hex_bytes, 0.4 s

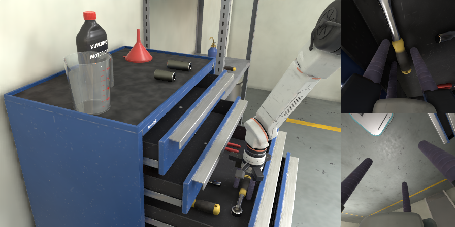R 645 116 505, 0 100 0, -91 0 41, 116. L 274 695 812, -5 100 3, -89 -5 46, 56. Camera 1329, 1 45 89, 100 -2 0

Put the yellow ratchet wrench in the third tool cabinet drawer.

8008008008008008000007FD7FE7BB800800800845
